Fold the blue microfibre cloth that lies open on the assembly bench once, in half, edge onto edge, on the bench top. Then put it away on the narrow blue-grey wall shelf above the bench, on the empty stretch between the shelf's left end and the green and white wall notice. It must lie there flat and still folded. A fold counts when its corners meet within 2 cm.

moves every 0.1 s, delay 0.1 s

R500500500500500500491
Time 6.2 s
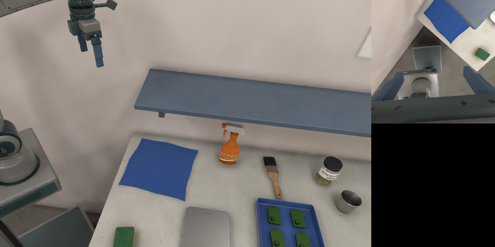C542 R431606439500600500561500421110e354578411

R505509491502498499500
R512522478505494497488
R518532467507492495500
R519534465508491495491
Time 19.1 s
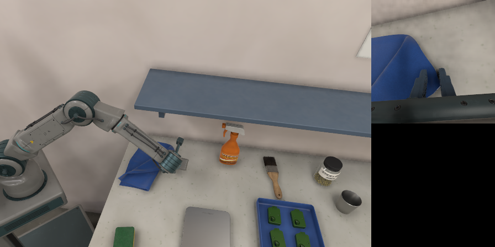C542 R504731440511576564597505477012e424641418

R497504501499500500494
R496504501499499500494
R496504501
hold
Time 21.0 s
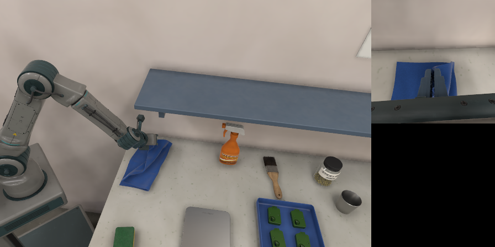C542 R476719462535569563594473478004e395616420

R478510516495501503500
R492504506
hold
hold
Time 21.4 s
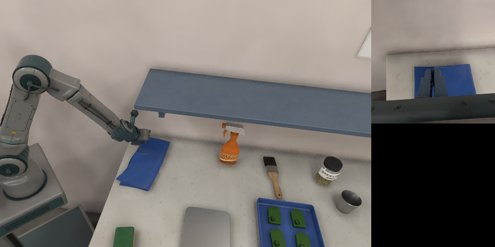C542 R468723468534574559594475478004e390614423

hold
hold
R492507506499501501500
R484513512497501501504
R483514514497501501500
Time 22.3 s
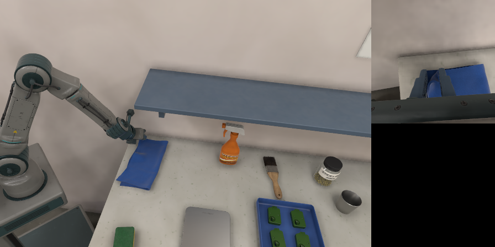C542 R461728473533576556594476477032e390614426

R501486487499505501504
R503476475498509501500
R504471469498512501500
R502479477498509500500
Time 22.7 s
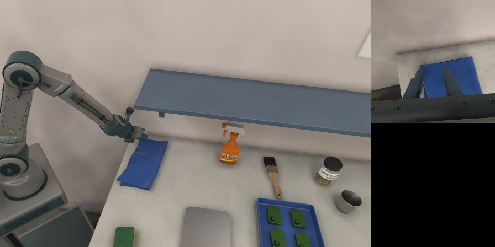C542 R462721466537578550592476469036e384611423

hold
hold
hold
R496501478502498503500
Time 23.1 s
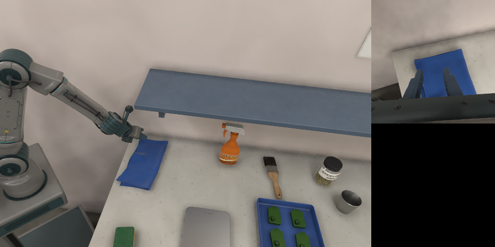C542 R462717462540579547590476464036e378609421

R492502456503496506500
R491502444503496507500
R490503446503496507500
R490504447503496507500
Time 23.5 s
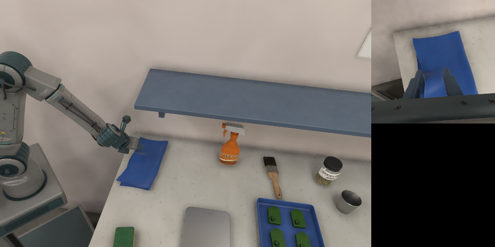C542 R459718446532579552593484468036e379608416

R490504445503496507500
R490503445503496507500
R490503446503496507500
R490503446503496507500e520509488
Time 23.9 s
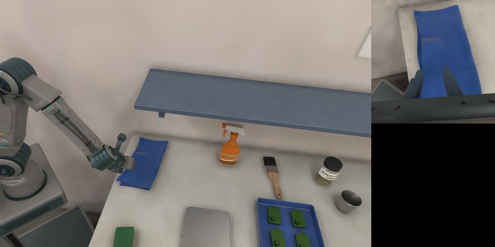C542 R454719423521579557596494472036e383609410

R490503449502496507500
R494501468501497504500
R498500488
hold
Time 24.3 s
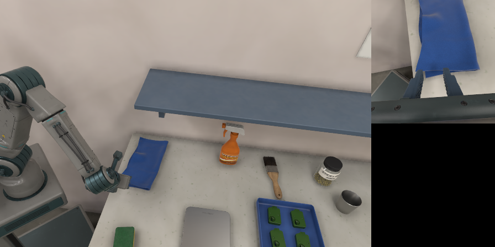C542 R451720406513579561597502477036e390613405

hold
hold
hold
R498503506
R493507516500500499500
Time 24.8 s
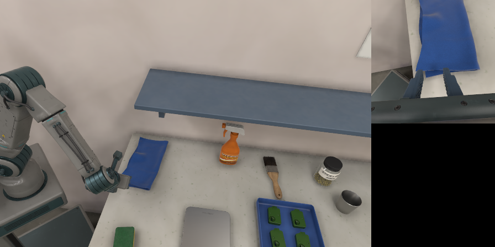C542 R451720406513579560597502477036e390613405

R490511524500500498500
R489512526500500497500
R490511523499500497497
R491510520499500498500
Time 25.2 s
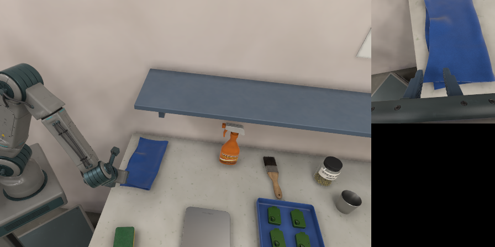C542 R447724416515578560597499477034e388612407

R493510515
R497510507500500499500
R499507501
R499504500
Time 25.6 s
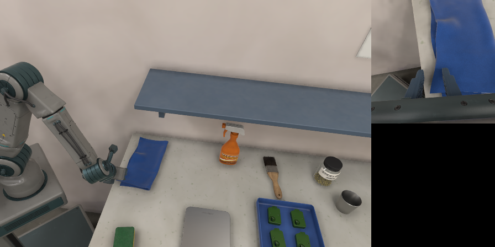C542 R445728421517579560597497477033e387612408

R500502500
hold
R501500499500500500492
R503500499
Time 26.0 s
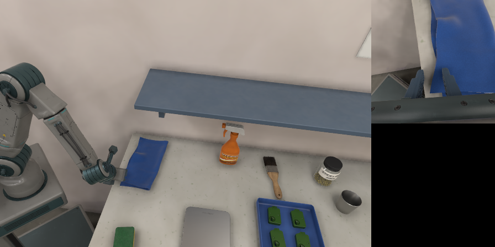C542 R445729421517579560597497477033e388612408

R504500499500500500492
R504500499
R504500499500500500492
R505500499
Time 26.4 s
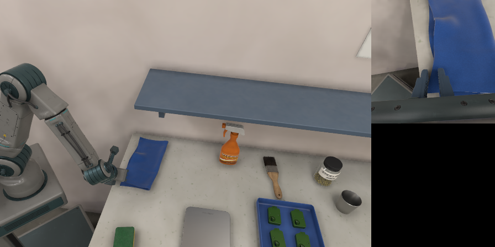C542 R446729420517578560597497477009e389612408

R505500499500500500491
R504500499
R503501499
hold
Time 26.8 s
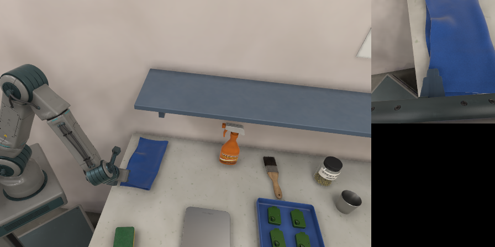C542 R448729420517579560597497477000e391613408

R501501500
hold
hold
hold
R496498500499501498517
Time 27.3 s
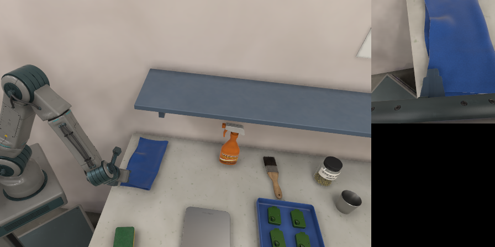C542 R449730420517578560597497477000e391613408

R492497501499501496534
R489497501499500495500
R491498500499500496500
R495500500
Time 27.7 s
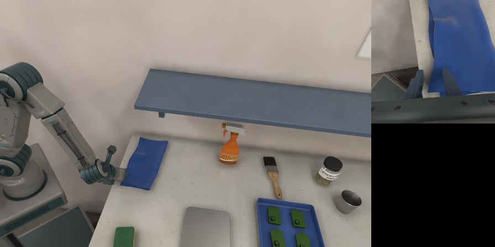C542 R446729420521578558597491477034e387612408

R497503500499500499500
R500505500
R500505500
R500503500
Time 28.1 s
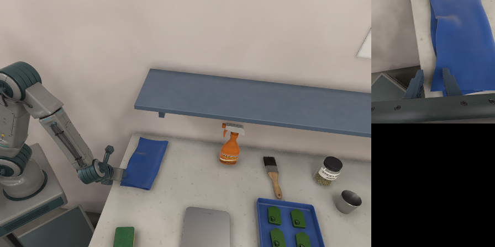C542 R445730420523579558597490476034e386611408

hold
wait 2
R500501500
R500502500
R500502500
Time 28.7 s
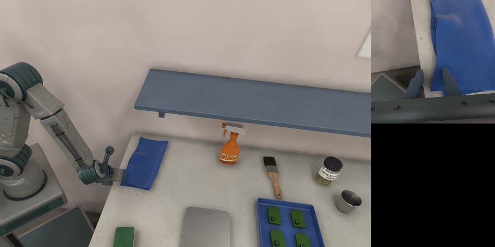C542 R445731420523579558597490477034e387611408

R500502500
hold
R500502500500500500492
R501501500
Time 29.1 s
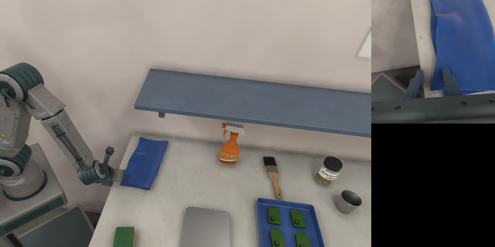C542 R445731420523579558597489477034e388612408

R503501500500500500483
R504501499
R505501499500500500491
R506501499
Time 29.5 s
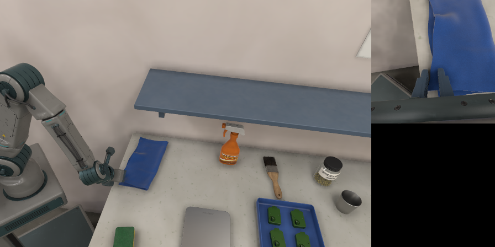C542 R446731420523578558597489477007e388612408

R505502499500500501495
R505502499
R505502499
hold
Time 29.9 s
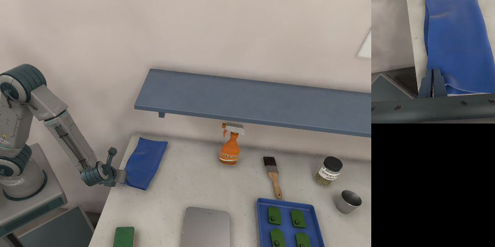C542 R448731419522578558597490477003e390613408

hold
R500501500
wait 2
R500495500500500501500
R501490500500500502500
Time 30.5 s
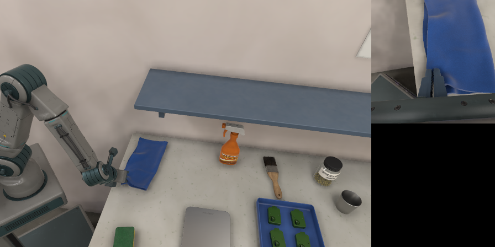C542 R448731419522578558597490476003e390613408

R503486497500499504500
R504483493501499505500
R506480489502500505500
R506481488501500505500
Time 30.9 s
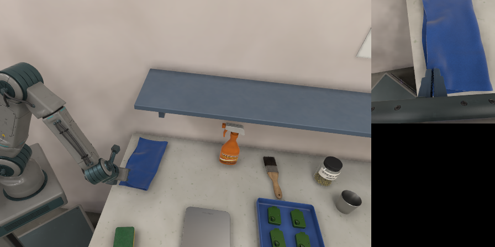C542 R449725417517579559597496477003e387612408

R504488492
R502496497500500502500
hold
hold
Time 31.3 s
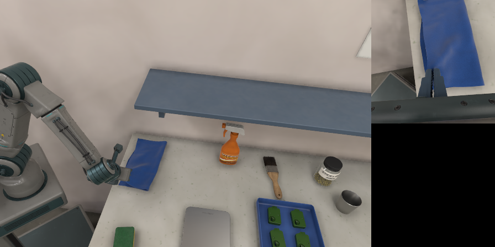C542 R451720414514579559597500477003e387611407

hold
R516490503502500500500
R532481506504500499500
R540477508504500499500
R538478509504500499500
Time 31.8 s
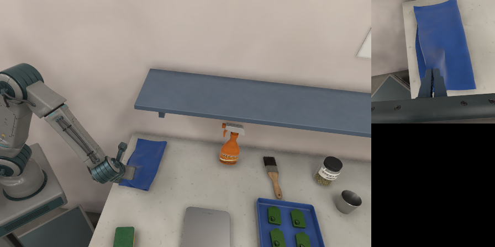C542 R457717415515578561597500477003e389612408

R537479509504500499500
R535482509503500499500
R522489506
R508496503
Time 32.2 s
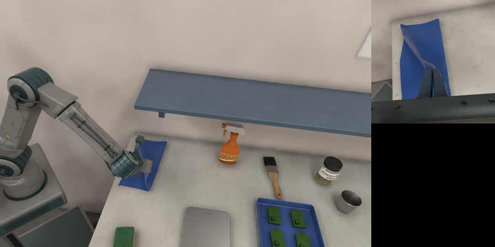C542 R473708419515575565597500477003e395616408

hold
hold
hold
hold
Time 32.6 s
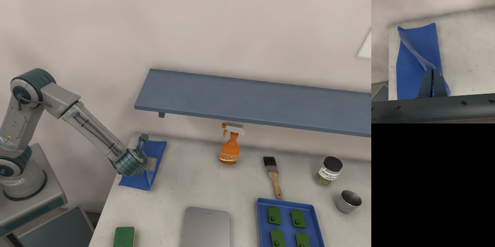C542 R475707419516574565597500477003e396616408

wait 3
R486512496
R473524492498500501500
R467529490497500501500
R468528491497500501500
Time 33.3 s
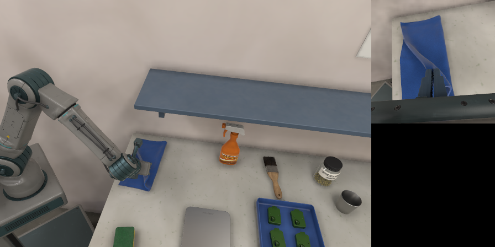C542 R468713417516575564597500477003e395615408

R470526493497500501500
R471524494497500501500
R474521496
R477518497498500501510
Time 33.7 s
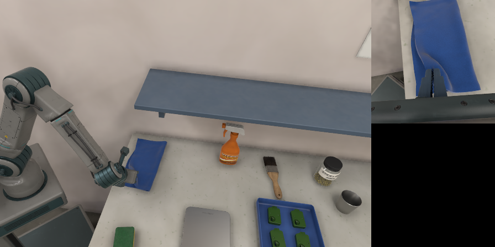C542 R455724415515578561597500476003e393614406

R481513498499500501506
R486507500500500501510
R491502500
R495498500500500500519
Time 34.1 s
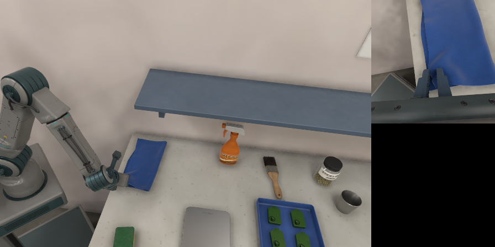C542 R448729414514578561597500476022e392614406

R498493496
R502488491500500500504
R507479482
R509474477
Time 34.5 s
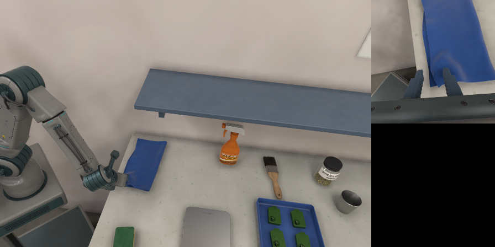C542 R448725412515578560597500476036e390613405

R507481482
hold
hold
hold
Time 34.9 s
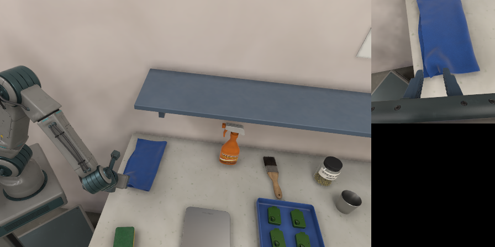C542 R450719406515578560597500476036e387612404

R510503515499499500491
R521508530499499500484e513506513
R526511537e517508516
R524513534
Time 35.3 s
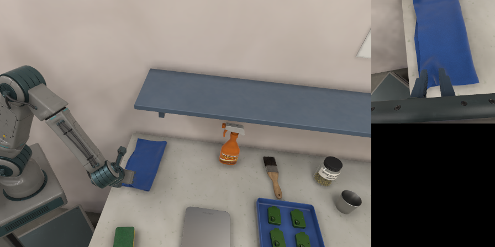C542 R456721414514579560597500477020e390613406

R519516527
R514519521
R504515509
R495509497
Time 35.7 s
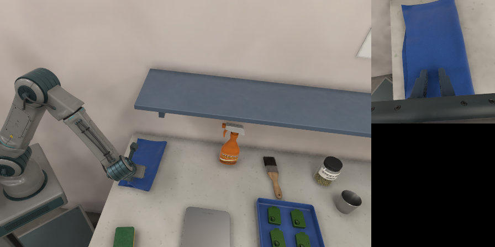C542 R463728424514579560597500477020e398617411

R486504487
R483502483
R481501482
R481500483
